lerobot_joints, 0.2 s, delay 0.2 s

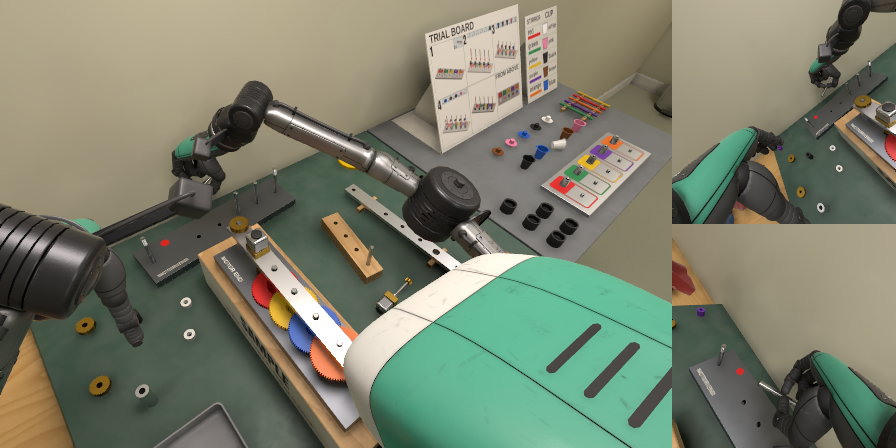R joints 121 7 -75 48 83 -70 14, 732 39 115, -4 9 -99, 87 50 2, 0, tips 18 37 106, 19 55 108, 6 44 64, -10 42 57, -21 41 52. L joints 121 53 -46 110 81 -115 49, 498 223 247, 0 0 -100, -100 0 0, 96, tips 15 12 123, 21 -106 124, 4 -106 125, -13 -107 122, -28 -104 102. Torso joints 80. Base. Camera 201 189 621, 48 -46 -75, -62 -78 8
{"right_j1.pos": 120.8, "right_j2.pos": 7.2, "right_j3.pos": -74.5, "right_j4.pos": 48.2, "right_j5.pos": 82.8, "right_j6.pos": -70.3, "right_j7.pos": 13.8, "right_grip.pos": 0, "right_thumb_x.pos": 17.9, "right_thumb_y.pos": 36.8, "right_thumb_z.pos": 106.0, "right_index_x.pos": 19.1, "right_index_y.pos": 54.6, "right_index_z.pos": 107.8, "right_middle_x.pos": 6.1, "right_middle_y.pos": 44.5, "right_middle_z.pos": 64.0, "right_ring_x.pos": -10.4, "right_ring_y.pos": 41.7, "right_ring_z.pos": 57.4, "right_little_x.pos": -21.5, "right_little_y.pos": 41.2, "right_little_z.pos": 52.2, "left_j1.pos": 121.5, "left_j2.pos": 53.3, "left_j3.pos": -46.2, "left_j4.pos": 110.1, "left_j5.pos": 81.4, "left_j6.pos": -115.1, "left_j7.pos": 48.7, "left_grip.pos": 100, "left_thumb_x.pos": 15.0, "left_thumb_y.pos": 12.0, "left_thumb_z.pos": 123.1, "left_index_x.pos": 21.1, "left_index_y.pos": -105.7, "left_index_z.pos": 124.2, "left_middle_x.pos": 4.0, "left_middle_y.pos": -106.2, "left_middle_z.pos": 125.3, "left_ring_x.pos": -12.6, "left_ring_y.pos": -106.9, "left_ring_z.pos": 121.5, "left_little_x.pos": -28.1, "left_little_y.pos": -104.4, "left_little_z.pos": 102.2, "t1.pos": 80.3, "forward.pos": 0.0, "left.pos": 0.0, "turn_left.pos": 0.0}

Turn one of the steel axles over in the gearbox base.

{"right_j1.pos": 121.2, "right_j2.pos": 10.3, "right_j3.pos": -71.5, "right_j4.pos": 49.9, "right_j5.pos": 89.6, "right_j6.pos": -70.2, "right_j7.pos": 17.3, "right_grip.pos": 0, "right_thumb_x.pos": 17.5, "right_thumb_y.pos": 39.5, "right_thumb_z.pos": 104.7, "right_index_x.pos": 19.7, "right_index_y.pos": 51.0, "right_index_z.pos": 105.9, "right_middle_x.pos": 6.1, "right_middle_y.pos": 44.5, "right_middle_z.pos": 63.9, "right_ring_x.pos": -10.6, "right_ring_y.pos": 42.0, "right_ring_z.pos": 57.1, "right_little_x.pos": -21.0, "right_little_y.pos": 41.1, "right_little_z.pos": 52.2, "left_j1.pos": 121.6, "left_j2.pos": 53.2, "left_j3.pos": -46.1, "left_j4.pos": 110.0, "left_j5.pos": 81.5, "left_j6.pos": -115.3, "left_j7.pos": 48.7, "left_grip.pos": 100, "left_thumb_x.pos": 15.0, "left_thumb_y.pos": 12.0, "left_thumb_z.pos": 123.1, "left_index_x.pos": 21.1, "left_index_y.pos": -105.7, "left_index_z.pos": 124.2, "left_middle_x.pos": 4.0, "left_middle_y.pos": -106.2, "left_middle_z.pos": 125.3, "left_ring_x.pos": -12.6, "left_ring_y.pos": -106.9, "left_ring_z.pos": 121.5, "left_little_x.pos": -28.1, "left_little_y.pos": -104.4, "left_little_z.pos": 102.2, "t1.pos": 79.5, "forward.pos": -0.1, "left.pos": 0.0, "turn_left.pos": 0.0}
